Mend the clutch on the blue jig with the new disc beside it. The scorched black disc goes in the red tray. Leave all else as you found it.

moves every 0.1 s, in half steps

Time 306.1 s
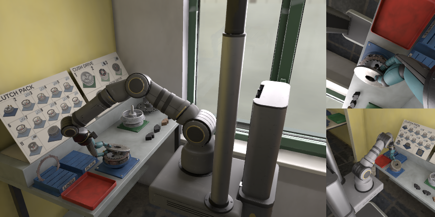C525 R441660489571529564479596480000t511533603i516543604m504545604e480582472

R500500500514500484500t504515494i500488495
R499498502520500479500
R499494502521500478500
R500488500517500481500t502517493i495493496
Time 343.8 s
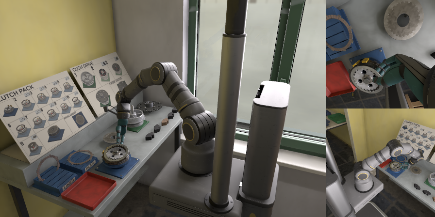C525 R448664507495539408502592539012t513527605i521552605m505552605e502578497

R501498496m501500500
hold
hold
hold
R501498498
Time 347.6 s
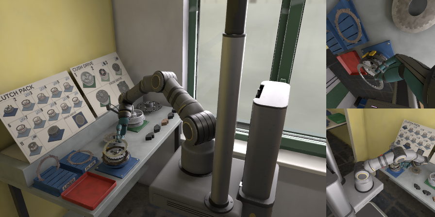C525 R448658506495505400500600505000t513535605i520546605m506544606e502590504

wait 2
R498498499
R499498497
hold
R499500497
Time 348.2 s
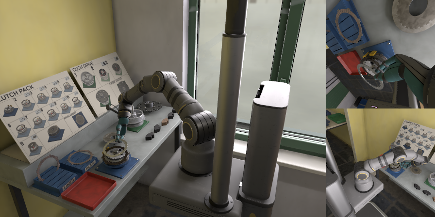C525 R448658506495505400500600505000t513535605i520546605m506544606e502590504

hold
hold
R496492505498506499500
R493486508496514501500
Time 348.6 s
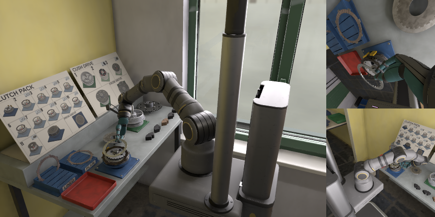C525 R447658506493505400500600505000t513535605i520546605m506544606e502590504

R487480512494524500500
R483480511493532502500t500510496i499496498m499496498
R478486509496540501500
R476492509497544501500
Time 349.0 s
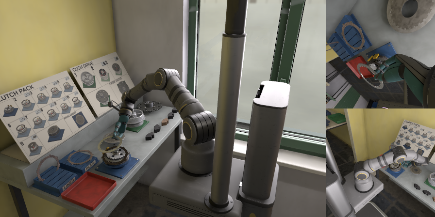C525 R444655508475502403500600502000t513535605i520546605m506544606e504587504

R473496505497546501500
R473498505497546501500
R471502505498544499500
R471504505500544500500
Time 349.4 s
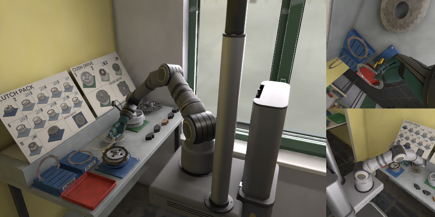C525 R438655509451501413500600500000t513535605i520546605m505544606e508583503

R466512501500540500500
R458522498500538500500
R451536494500532500500
R444548491501528498500
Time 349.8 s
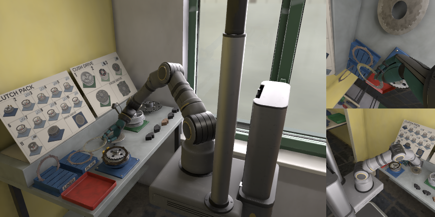C525 R431659509434501425500600500000t513535605i520546605m505544606e509581503

R444556489503522497500
R446560490504520495500
R458554494506514494500
R470548494509510493500
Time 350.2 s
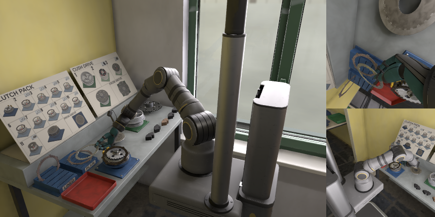C525 R422669507427504432503600502000t513535605i520546605m505544606e504586503

R484542497510506491500
R494534500512504489500
R498524499
hold
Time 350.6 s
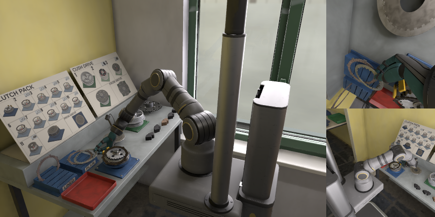C525 R421674507426511434508599508000t513535605i520546605m505544606e501587502

hold
R500500500501500498500t499510497
hold
hold
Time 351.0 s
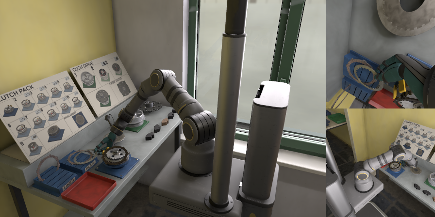C525 R421675507426512434509599508000t512535605i520546605m506544606e501587502

hold
R501502503506500494500t500505498i500498499m500498499
R501504503511500487500t500499500i500499500m500499500
R500506500517500481500i500501500m500501500
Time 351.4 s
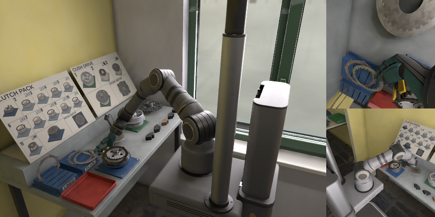C525 R421675507427518434513598512000t512534605i520546605m506545606e500587501

R498506499521500476500t500499500i500502500m500502500
R498506499522500474500t500498500i500503500m500502500
R500504500522500474500t500497500i500503500m500503500
R505504504521500478500t500493499i500506500m500505499
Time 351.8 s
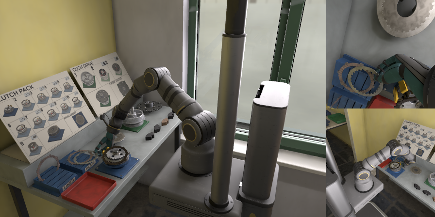C525 R421677507431536437527593524005t512531605i520549605m506548606e495583495

R509500510517500483500i500504500
R516498514511500487500t500496499i500502500
R521492520508500490500i500499500
R524476521508500490500t501500500
